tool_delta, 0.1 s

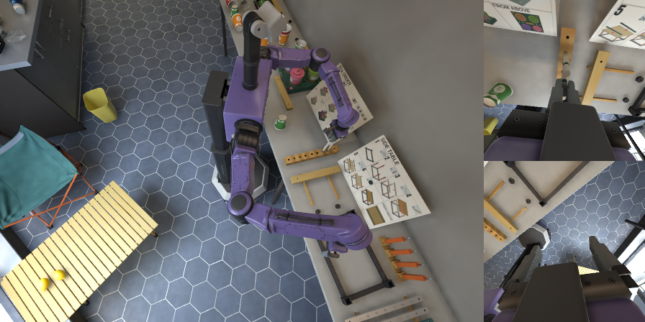R 297 833 70, 0 100 0, -17 0 -99, 94. L 494 1066 612, 1 100 0, 20 0 -98, 11. Base. Camera 1264, 0 91 41, 100 0 0

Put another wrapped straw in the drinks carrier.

R500500500 L500500461500500500496 B500500500
